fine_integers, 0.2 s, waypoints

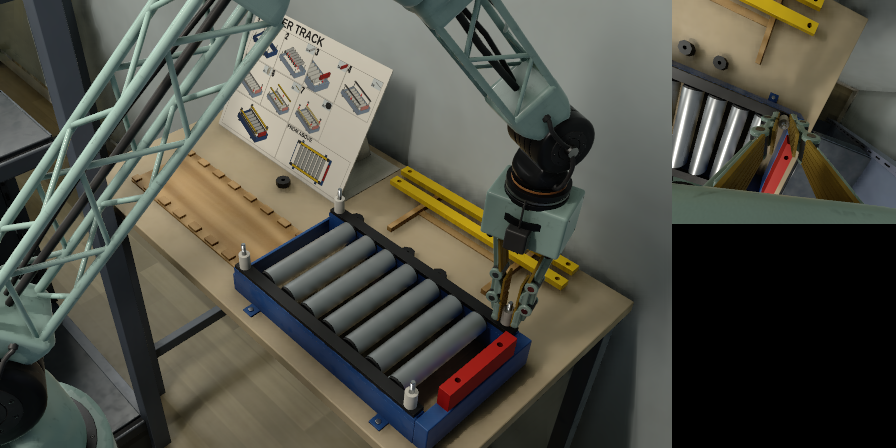R 723 -285 109, 0 0 -100, 26 -97 0, 19. Camera -42 -694 990, 52 55 -65, 73 -68 0
72260,-28460,10903,31146,4103,-36,1865

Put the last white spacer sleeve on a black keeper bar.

72242,-28451,10259,31137,4101,17,1115
